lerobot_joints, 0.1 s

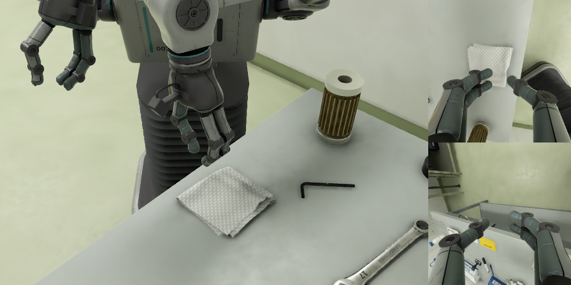R joints 161 40 -108 99 -81 104 95, 576 -210 1082, 35 -35 -87, -61 62 -50, 32, tips 0 -25 146, 12 24 147, -12 24 146. L joints 146 15 -105 85 117 -91 111, 667 31 1000, 10 9 -99, -70 -70 -13, 23, tips 0 21 146, 12 -20 147, -12 -20 147. Torso joints 91. Camera 1218 41 1493, -75 1 -66, 2 100 0
{"right_j1.pos": 161.3, "right_j2.pos": 39.7, "right_j3.pos": -108.3, "right_j4.pos": 99.0, "right_j5.pos": -80.6, "right_j6.pos": 104.3, "right_j7.pos": 95.2, "right_grip.pos": 26, "right_thumb_x.pos": 0.0, "right_thumb_y.pos": -25.3, "right_thumb_z.pos": 145.9, "right_index_x.pos": 11.5, "right_index_y.pos": 24.1, "right_index_z.pos": 146.6, "right_middle_x.pos": -11.5, "right_middle_y.pos": 23.9, "right_middle_z.pos": 146.5, "left_j1.pos": 146.4, "left_j2.pos": 14.7, "left_j3.pos": -104.7, "left_j4.pos": 85.5, "left_j5.pos": 117.4, "left_j6.pos": -91.3, "left_j7.pos": 110.7, "left_grip.pos": 19, "left_thumb_x.pos": 0.0, "left_thumb_y.pos": 20.7, "left_thumb_z.pos": 145.7, "left_index_x.pos": 11.5, "left_index_y.pos": -19.5, "left_index_z.pos": 146.6, "left_middle_x.pos": -11.5, "left_middle_y.pos": -19.9, "left_middle_z.pos": 146.7, "t1.pos": 91.1}

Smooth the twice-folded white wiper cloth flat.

{"right_j1.pos": 161.3, "right_j2.pos": 39.7, "right_j3.pos": -108.3, "right_j4.pos": 99.0, "right_j5.pos": -80.6, "right_j6.pos": 104.3, "right_j7.pos": 95.2, "right_grip.pos": 25, "right_thumb_x.pos": 0.0, "right_thumb_y.pos": -25.8, "right_thumb_z.pos": 145.2, "right_index_x.pos": 11.5, "right_index_y.pos": 23.7, "right_index_z.pos": 147.1, "right_middle_x.pos": -11.5, "right_middle_y.pos": 24.0, "right_middle_z.pos": 146.4, "left_j1.pos": 144.7, "left_j2.pos": 12.7, "left_j3.pos": -106.8, "left_j4.pos": 78.7, "left_j5.pos": 117.8, "left_j6.pos": -91.3, "left_j7.pos": 113.6, "left_grip.pos": 14, "left_thumb_x.pos": 0.0, "left_thumb_y.pos": 18.7, "left_thumb_z.pos": 145.7, "left_index_x.pos": 11.5, "left_index_y.pos": -17.5, "left_index_z.pos": 146.5, "left_middle_x.pos": -11.5, "left_middle_y.pos": -17.9, "left_middle_z.pos": 146.7, "t1.pos": 91.0}
